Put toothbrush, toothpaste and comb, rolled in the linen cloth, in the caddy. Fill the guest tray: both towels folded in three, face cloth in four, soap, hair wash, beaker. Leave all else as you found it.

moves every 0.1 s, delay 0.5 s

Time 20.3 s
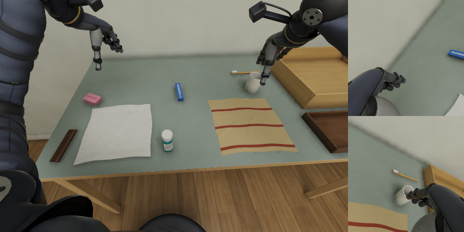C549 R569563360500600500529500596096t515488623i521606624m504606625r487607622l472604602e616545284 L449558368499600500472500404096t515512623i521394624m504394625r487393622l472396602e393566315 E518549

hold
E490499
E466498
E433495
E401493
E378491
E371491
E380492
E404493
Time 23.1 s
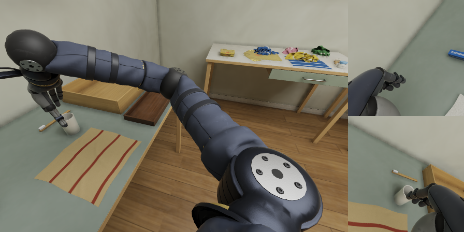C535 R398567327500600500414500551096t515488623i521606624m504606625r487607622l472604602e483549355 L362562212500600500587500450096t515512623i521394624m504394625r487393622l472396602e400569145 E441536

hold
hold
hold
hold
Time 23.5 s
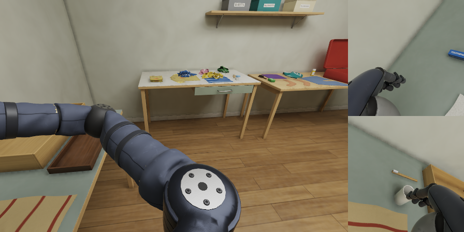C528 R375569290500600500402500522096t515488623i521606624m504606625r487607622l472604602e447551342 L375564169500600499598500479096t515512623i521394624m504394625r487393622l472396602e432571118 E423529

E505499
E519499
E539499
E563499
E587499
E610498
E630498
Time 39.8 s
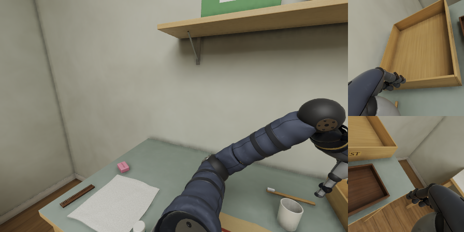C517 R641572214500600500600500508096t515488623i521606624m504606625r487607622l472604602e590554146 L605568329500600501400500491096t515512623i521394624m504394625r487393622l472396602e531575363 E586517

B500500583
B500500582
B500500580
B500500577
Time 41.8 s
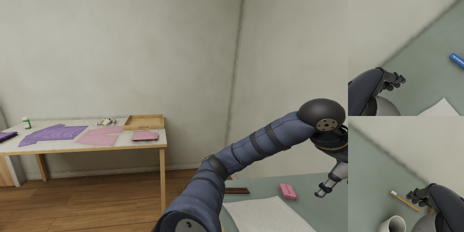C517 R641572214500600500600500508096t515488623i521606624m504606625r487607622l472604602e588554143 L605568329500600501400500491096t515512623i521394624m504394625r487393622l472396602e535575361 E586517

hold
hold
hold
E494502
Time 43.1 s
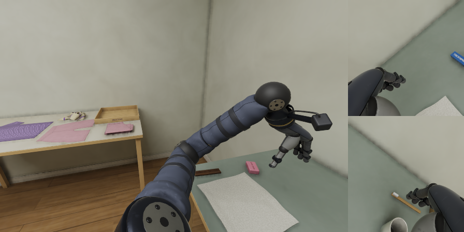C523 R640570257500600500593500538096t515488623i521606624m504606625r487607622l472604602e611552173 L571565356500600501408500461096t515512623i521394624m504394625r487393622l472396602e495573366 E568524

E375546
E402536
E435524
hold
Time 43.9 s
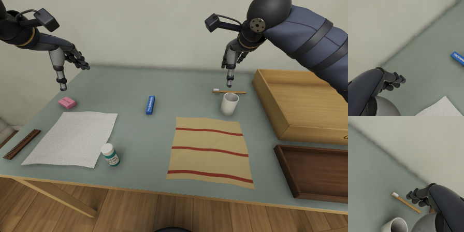C547 R536563372500600500504500600096t515488623i521606624m504606625r487607622l472604602e600545311 L417558350499600500497500400096t515512623i521394624m504394625r487393622l472396602e377566285 E503548

hold
hold
Rm500499500
Ri498500500m500485500r500492501l500499501
Ri496500500m500453485r500462496l502480507
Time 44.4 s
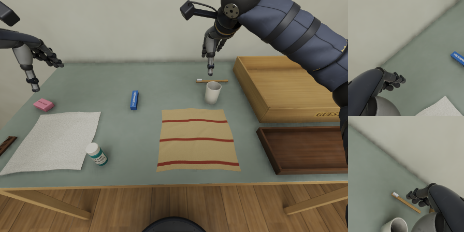C548 R529563374500600500499500600096t515488623i521606624m504606625r487607622l472604602e596545316 L411558346499600500502500400096t515512623i521394624m504394625r487393622l472396602e374566278 E500549

Ri495500500m501445465r502437471l505448498
Rm502459453r502447450l507438471
Ri498500500m502483465r502474452l505459452
Rm501495483r501496473l502487464
Rl500500483
hold
Rm500500499r500500499l500501497
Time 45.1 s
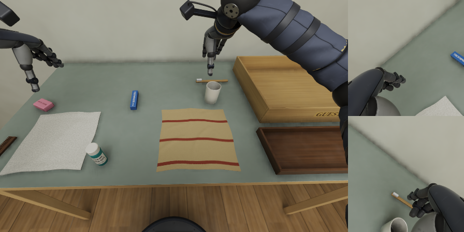C548 R529563374500600500499500600076t515488623i517605624m505553601r488552606l475565607e596545316 L411558346499600500502500400096t515512623i521394624m504394625r487393622l472396602e374566278 E500549

R498501500499500502500r500500499l501500498
R495504499498501504500l501500499
R491506498496502507500e502502499
R488508498494502511500e502502499
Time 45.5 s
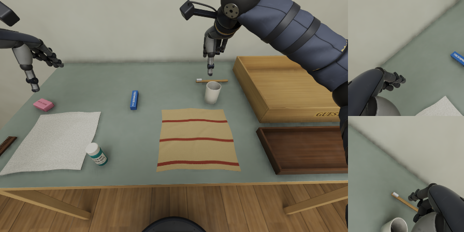C548 R529563374500600500499500600072t515488623i515605624m506543575r490540567l478538562e596545316 L411558346499600500502500400096t515512623i521394624m504394625r487393622l472396602e374566278 E500549

R485509497493503514500e502504499
R481511496491504517500e501508500
R478510495488506520500e500507500
R475509494486508523500e500507500
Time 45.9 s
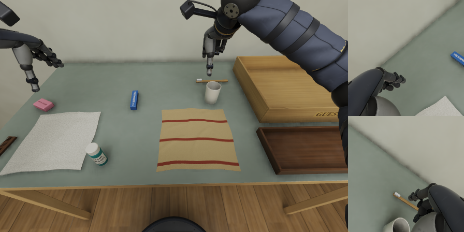C548 R527564374496600498500502600072t515488623i515606624m506544574r490540566l479539560e596546316 L411558346499600500502500400096t515512623i521394624m504394625r487393622l472396602e374566278 E500549

R474507494484510526500e502510500
R473503495481512528500e502511499
R473500497477514530500e503511498
R473495499474516532500e501512499
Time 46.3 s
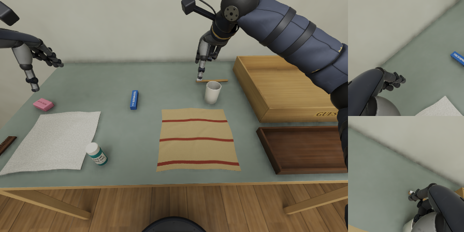C548 R519569372473595486503515599072t515488623i515606624m506544574r490540566l479539560e596549316 L411559346499600500502500400096t515512623i521394624m504394625r487393622l472396602e374566278 E500549

R476490503471519534500e501513499
R479487508467521535500e502513498
R485485515463523536500e503513497
R493483523460525537500e502514498
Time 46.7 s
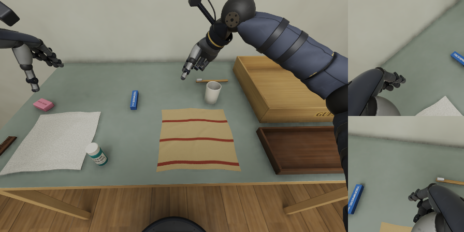C548 R506570368437571470507543590072t515488623i515606624m506544574r490540566l479539560e597552316 L411558346499600500502500400096t515512623i521394624m504394625r487393622l472396602e374566278 E500549

R501484532457526537500e502515497
R510488539454527538500e502515497
R520494546451527539500e502516496
R531503551449527540500e502518495
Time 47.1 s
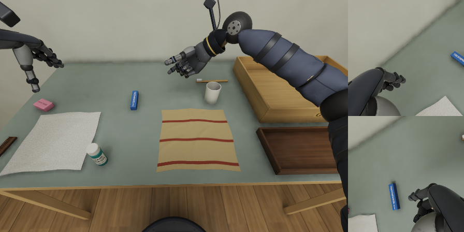C548 R494563370405516473497581558072t515488623i515606624m506544574r490540566l479539560e598558315 L411558346499600500502500400096t515512623i521394624m504394625r487393622l472396602e374566278 E500549

R540514553447528541500e502518495
R548526553447528541500e503516494
R551531550450528541500e501513496
R549520545458527540500e499506499
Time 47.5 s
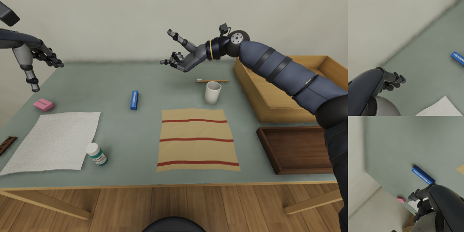C548 R495555384407465514466593511072t515488623i515606624m506544574r490540566l479539560e598562314 L411558346499600500502500400096t515512623i521394624m504394625r487393622l472396602e374566278 E500549

R543500539468526536500e496497503
R537487534475524532500
R532485528477523529500
R528490522476521528500e493484507
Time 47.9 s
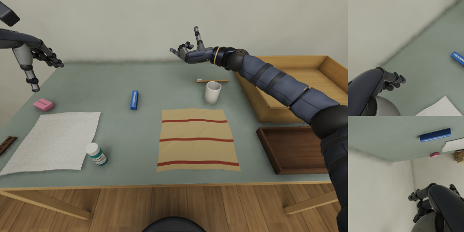C548 R515562413460465585412540475072t515488623i515606624m506544574r490540566l479539560e599570312 L411558346499600500502500400096t515512623i521394624m504394625r487393622l472396602e374566278 E500549

R524495515475519526500e492485508
R518501509475516525500e492487507
R512504504475515524500e491488506
R509509499473515524500e490489506
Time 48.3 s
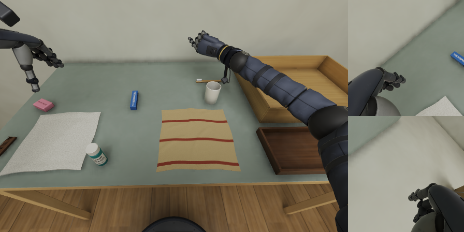C548 R535565431505503600402483506072t515488623i515606624m506544574r490540566l479539560e597567314 L411558346499600500502500400096t515512623i521394624m504394625r487393622l472396602e374566278 E500549

R509514496473516523500e488490508
R508520495474518520500
R508522493476519517500
R505522490478518515500
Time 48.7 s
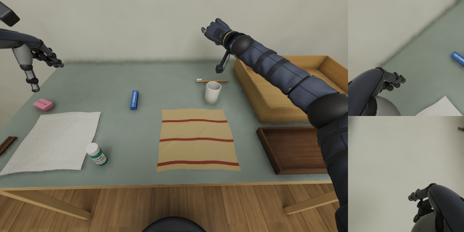C548 R546566436522546586420457543072t515488623i515606624m506544574r490540566l479539560e593561317 L411558346499600500502500400096t515512623i521394624m504394625r487393622l472396602e374566278 E500549

R503520488480516514500
R501518487482515512500
R500516487483514511500
R499513487485512509500
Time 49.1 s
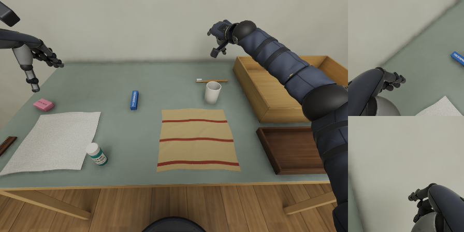C548 R549574434519581555449460577072t515488623i515606624m506544574r490540566l479539560e587558320 L411558346499600500502500400096t515512623i521394624m504394625r487393622l472396602e374566278 E500549

R498511488487510507500
R498508489489508506500
R497506491491506505500
R498505493494505503500e494503502
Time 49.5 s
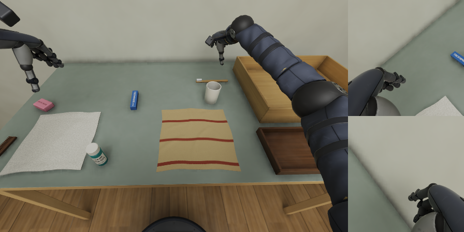C548 R550584427511596524477479595072t515488623i515606624m506544574r490540566l479539560e582557321 L411558346499600500502500400096t515512623i521394624m504394625r487393622l472396602e374566278 E500549

R499503496496503501500
R500501498
hold
hold
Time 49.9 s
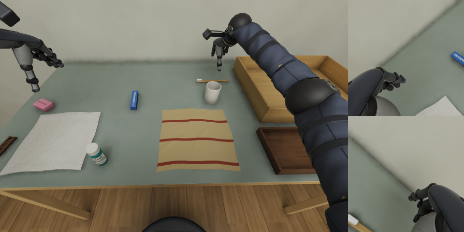C548 R549589421502600505492495600072t515488623i515606624m506544574r490540566l479539560e579557322 L411558346499600500502500400096t515512623i521394624m504394625r487393622l472396602e374566278 E500549

R500501500t500501500i500499500
R500504500t500503501i500497501
R500507500t500517504i500484504m500500498r500500498l500501498
R500511500t500508502i500492502m500500501r500501500l500501500
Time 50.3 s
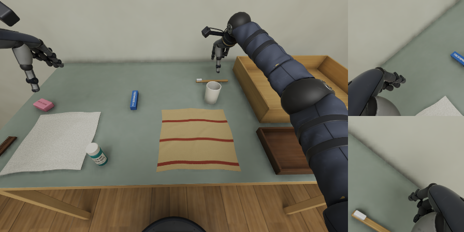C548 R548589420500600500496500600072t515488623i515606624m506544574r490540566l479539560e578557322 L411558346499600500502500400096t515512623i521394624m504394625r487393622l472396602e374566278 E500549

R501516500500500501500t500514502i500485502m500500498r500500498l500500499
R501520500t500496498i500503498m500500501r500500501l500500501
R501522501t500503498i500497497
R500523501t500503495i500495491
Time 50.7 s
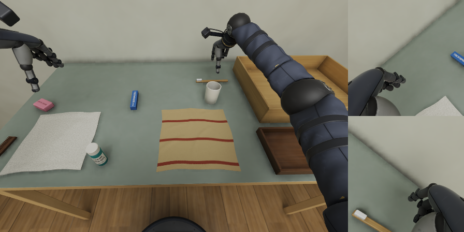C548 R548591420501600500496500600065t515493624i515600625m506544574r490540566l479539559e578558322 L411558346499600500502500400096t515512623i521394624m504394625r487393622l472396602e374566278 E500549

R500523500t500509491i500489486
R500521500t500513483i500489484
R500518500t501511485i501490489
R500513500t501511491i502490496
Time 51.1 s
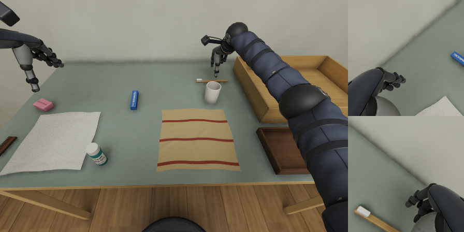C548 R549599420500600500496500600053t515500625i515592626m506543574r490540566l479539559e578562322 L411558346499600500502500400096t515512623i521394624m504394625r487393622l472396602e374566278 E500549

R500508500t501510497i501490500
Rt501511499i501495500
R501501499t500507499i500497499
Rt500502498i501494497m500500498r500500499l500500499
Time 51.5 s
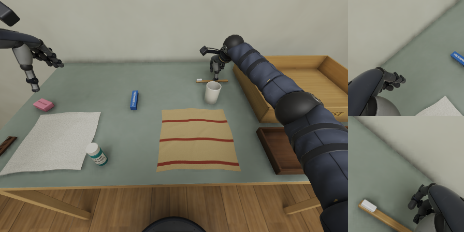C548 R549608420500600500496500600030t516515610i516577608m506544574r490540566l479539560e578567321 L411558346499600500502500400096t515512623i521394624m504394625r487393622l472396602e374566278 E500549

Rt500495500i500498500m500500501r500499500l501500500
Rt500500501i500499501m500500501r500500501
Rt500502500i500498500m500500501r500500501
R500501500t500501500i500500501
